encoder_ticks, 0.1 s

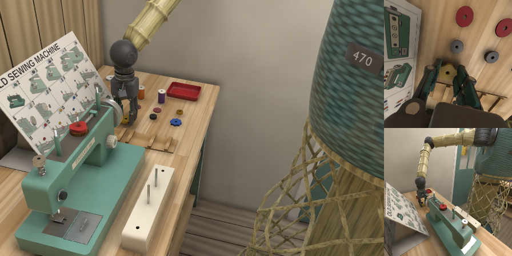R joints 98 101 37 109 70 49 -34, 346 -685 31, 0 0 -100, -77 64 0, 38. Torso joints 846. Base. Camera 634 266 694, -41 -70 -58, -89 45 9
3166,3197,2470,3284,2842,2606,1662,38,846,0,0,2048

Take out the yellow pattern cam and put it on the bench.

3166,3198,2470,3287,2838,2607,1666,32,846,0,0,2048
